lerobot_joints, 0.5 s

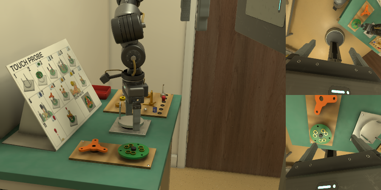R joints 82 20 -114 103 -65 -13 -10, 448 -152 97, -1 0 -100, 3 -100 0, 110. L joints 129 22 -96 132 -71 32 -156, 366 128 452, 0 0 -100, 0 -100 0, 110. Torso joints 922. Camera 638 967 592, -18 -92 -34, -98 18 3
{"right_j1.pos": 81.7, "right_j2.pos": 19.7, "right_j3.pos": -114.5, "right_j4.pos": 102.6, "right_j5.pos": -65.1, "right_j6.pos": -12.8, "right_j7.pos": -10.3, "right_grip.pos": 100, "left_j1.pos": 128.7, "left_j2.pos": 21.8, "left_j3.pos": -96.0, "left_j4.pos": 132.0, "left_j5.pos": -70.9, "left_j6.pos": 32.1, "left_j7.pos": -156.1, "left_grip.pos": 100, "t1.pos": 922.3}

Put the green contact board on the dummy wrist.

{"right_j1.pos": 78.4, "right_j2.pos": 11.8, "right_j3.pos": -113.6, "right_j4.pos": 94.4, "right_j5.pos": -64.5, "right_j6.pos": -12.7, "right_j7.pos": -10.0, "right_grip.pos": 100, "left_j1.pos": 128.7, "left_j2.pos": 21.7, "left_j3.pos": -96.0, "left_j4.pos": 132.0, "left_j5.pos": -70.9, "left_j6.pos": 32.1, "left_j7.pos": -156.1, "left_grip.pos": 100, "t1.pos": 922.5}
